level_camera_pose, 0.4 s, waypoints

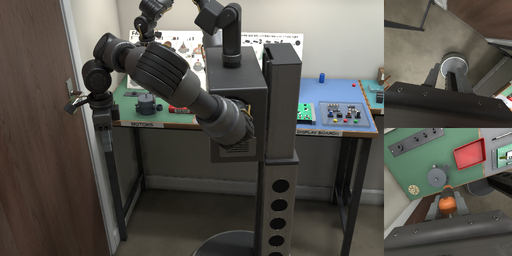R -215 738 1740, 0 100 0, 96 0 -27, 31. L -271 660 1038, 0 100 0, -13 0 99, 39. Base. Camera 962, -2 51 86, 100 4 0
R446684685500600500596500473031 L432665510500600500487500599039 B500500500

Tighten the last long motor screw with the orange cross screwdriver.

R446685685500600500558500419022
